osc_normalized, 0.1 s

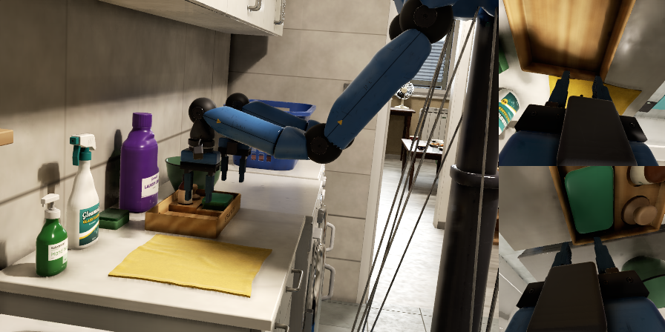R 561 -144 114, 0 1 -100, 100 -1 0, 44. L 593 140 112, 0 0 -100, -100 1 0, 44. Base. Camera 219 1578 479, 16 -97 -18, -98 -18 7

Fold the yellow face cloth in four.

[0.000, 0.000, 0.000, 0.000, 0.000, 0.000, 0.06, 0.000, 0.000, 0.000, 0.000, 0.000, 0.000, 0.05, -0.011, 0.132, 0.000]
